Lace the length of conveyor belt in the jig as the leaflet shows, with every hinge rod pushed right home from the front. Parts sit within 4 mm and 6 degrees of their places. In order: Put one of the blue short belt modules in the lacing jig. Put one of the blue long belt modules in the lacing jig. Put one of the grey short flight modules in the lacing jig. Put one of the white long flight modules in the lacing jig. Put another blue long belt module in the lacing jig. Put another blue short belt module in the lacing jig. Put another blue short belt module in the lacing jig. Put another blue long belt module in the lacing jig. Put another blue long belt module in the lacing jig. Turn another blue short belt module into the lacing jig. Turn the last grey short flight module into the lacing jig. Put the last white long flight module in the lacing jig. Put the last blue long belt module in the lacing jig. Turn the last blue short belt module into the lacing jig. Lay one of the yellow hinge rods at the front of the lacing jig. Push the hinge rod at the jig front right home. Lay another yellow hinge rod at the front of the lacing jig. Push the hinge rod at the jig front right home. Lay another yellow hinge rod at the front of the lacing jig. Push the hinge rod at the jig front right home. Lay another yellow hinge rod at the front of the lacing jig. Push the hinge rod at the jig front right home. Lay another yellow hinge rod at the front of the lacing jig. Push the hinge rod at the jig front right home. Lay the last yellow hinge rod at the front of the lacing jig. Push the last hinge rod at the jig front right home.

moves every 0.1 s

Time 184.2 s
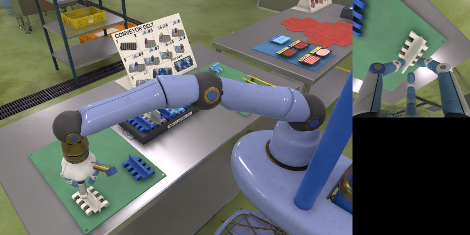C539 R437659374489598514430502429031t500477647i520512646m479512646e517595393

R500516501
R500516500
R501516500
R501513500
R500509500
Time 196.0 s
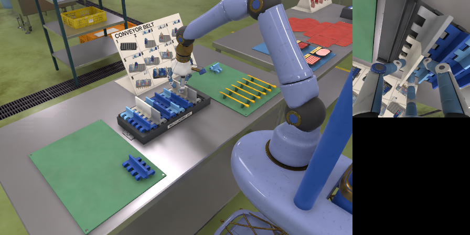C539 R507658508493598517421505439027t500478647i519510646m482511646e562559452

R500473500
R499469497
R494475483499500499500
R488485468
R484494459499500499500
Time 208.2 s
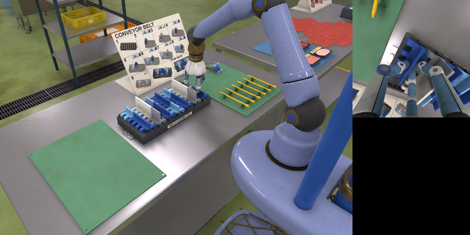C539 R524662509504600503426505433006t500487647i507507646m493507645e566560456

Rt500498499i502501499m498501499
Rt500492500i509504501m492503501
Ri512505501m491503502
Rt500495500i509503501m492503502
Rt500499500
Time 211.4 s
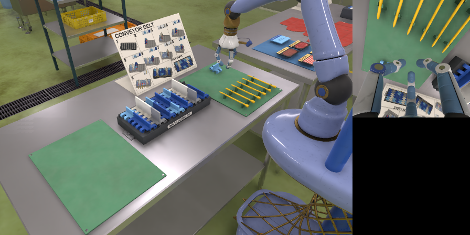C539 R563651547502600502421503438027t500478647i518511646m482511646e606558488

R499500499
hold
hold
hold
hold
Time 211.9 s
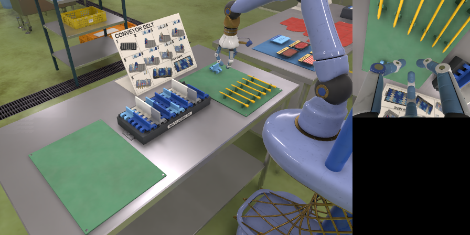C539 R563651547502600502421503438027t500478647i518511646m482511646e606557488

R499501506500507500500i501500500m499500500
R498502513500514500500
R496503516500516500500
R496502516500516500500m499501500
R497502516500517500500
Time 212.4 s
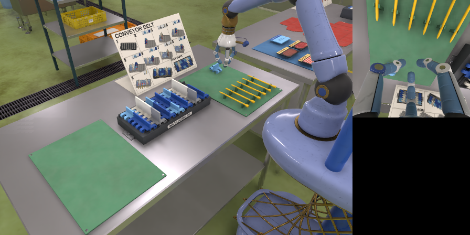C539 R562652552502600501409503458028t500478647i519511646m481511646e603561492

R497503516500517500500
R496503516501517500500
R497502515501517500500t500499500
R497502515500517500500
R498502516500516501500
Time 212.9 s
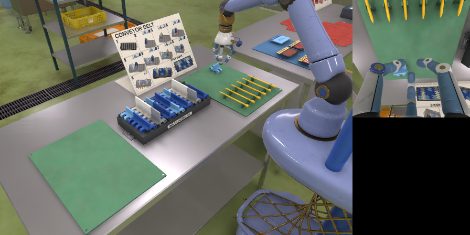C539 R561653559503600500401503489029t500477647i519511646m480512646e599567497

R497503516501516501500
R497503516501517500500
R496503516500517500500
R497503516500517500500i501501500m499500500
R498502515501517500500
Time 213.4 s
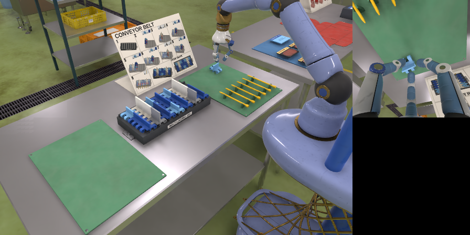C539 R558655566503600499402503521029t500477647i519511646m480512646e595575502

R497502515501516500500
R497503516500516500500
R496504516500517501500
R497505515501517501500
R498507513501516500500t500499500i501500500
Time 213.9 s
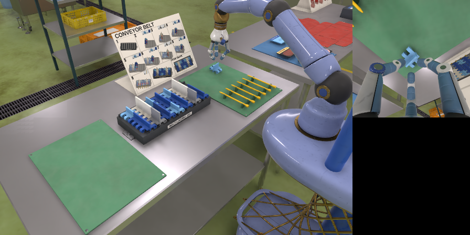C539 R556656573502600499414503551030t500477647i520512646m480512646e592585507

R498511510500514500500
R499514507500512500500
R500513504500508500500
R500511502
hold
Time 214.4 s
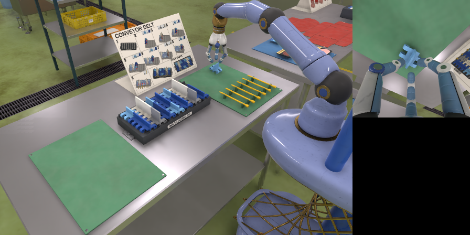C539 R555663576502600498424503565031t500476647i521512646m480512646e590592510

R500502500
hold
hold
R500499500
hold
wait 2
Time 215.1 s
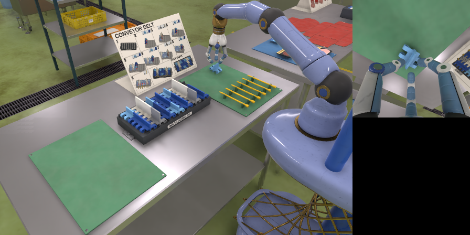C539 R555664576502600498424503565031t500476647i521512646m480512646e590592510

R499504499
R499508499
R499510500
R500511500501500500500
R500510500
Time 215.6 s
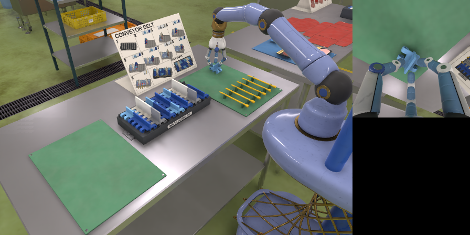C539 R554668576502600499424503565031t500476647i521512646m480512646e590593510

R500507500
R500504500
hold
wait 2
Rt500505500i496498500m504498500
hold
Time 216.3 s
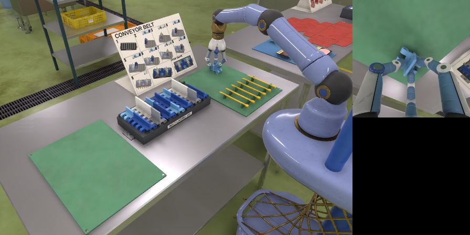C539 R554670576502600499424502565030t500477647i520511646m480511646e589594510

Rt500505500i496498500m504498500
Rt500505500i496498500m504498500
Rt500505500i496498500m504498500
Rt500505500i496498500m504498500
Rt500505500i496498500m504498500
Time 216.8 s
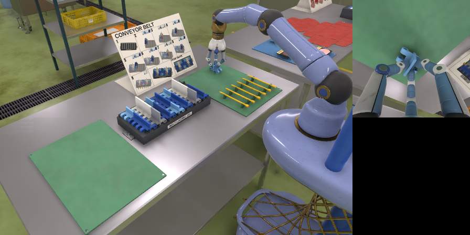C539 R554670576502600499424502565015t500486647i514508646m486508646e589594510

Rt500505500i496498500m504498500
Rt500500499i496497500m504497500
Ri495497500m500499500
Rt500499499i495496499
Ri497498499
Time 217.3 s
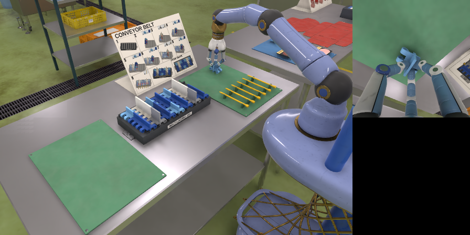C539 R554670576502600499424502565009t500486647i509506647m489507647e589594510

Rt500509496i491494494m512493494
Rt500517491i482489486m522487486
Rt500523486i476485480m526484480
R500496499i478485482m521486483
R500490499
